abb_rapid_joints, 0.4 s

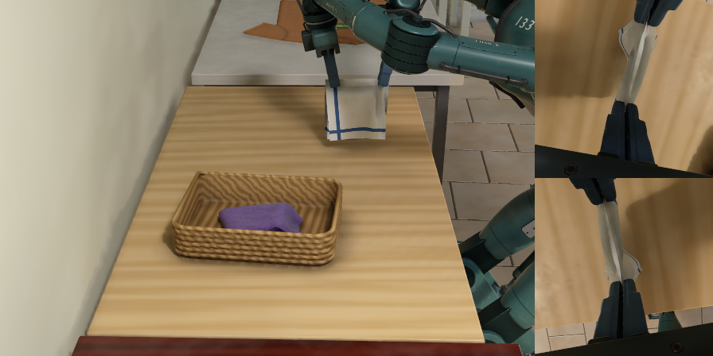R joints 107 19 -85 112 -83 95 -90, 376 -11 160, 21 0 -98, 6 -100 1, 2. L joints 102 7 -86 65 110 -104 -115, 477 -6 159, -21 -2 -98, -6 100 -1, 2. Torso joints 253. Base. Camera 507 1676 758, 6 -90 -44, -100 -6 -2
T_ROB_R: MoveAbsJ [106.7,18.9,-84.6,111.9,-83.4,94.7,-90.3], vmax, fine, tool0;
T_ROB_R: g_MoveTo 2.0;
T_ROB_L: MoveAbsJ [101.5,6.6,-86.5,65.2,109.8,-103.7,-114.8], vmax, fine, tool0;
T_ROB_L: g_MoveTo 1.9;
Set_torso [253.3];
Set_base [0.0,0.0,0.0];

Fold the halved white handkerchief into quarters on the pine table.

T_ROB_R: MoveAbsJ [107.4,21.0,-84.1,117.6,-81.6,96.1,-86.8], vmax, fine, tool0;
T_ROB_R: g_MoveTo 0.0;
T_ROB_L: MoveAbsJ [100.8,6.8,-85.0,70.8,110.6,-101.7,-109.5], vmax, fine, tool0;
T_ROB_L: g_MoveTo 0.5;
Set_base [0.1,0.2,0.0];
